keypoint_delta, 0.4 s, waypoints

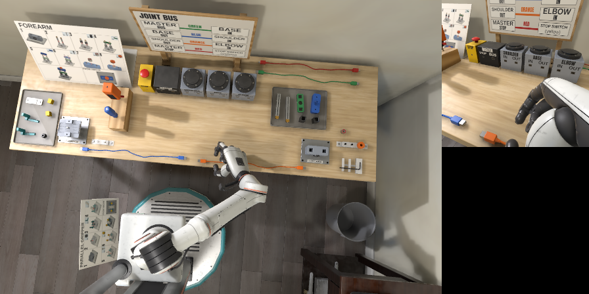R -26 1355 126, -54 84 1, 2 0 100, 16, tips 25 40 155, 24 94 157, 9 61 105, -14 57 94, -31 56 85. Base. Camera 2205, 0 99 14, 100 0 0

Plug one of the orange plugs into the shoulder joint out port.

R448539506503503501504503501t500500500i500500500m500500500r500500500l501500500 B500500500
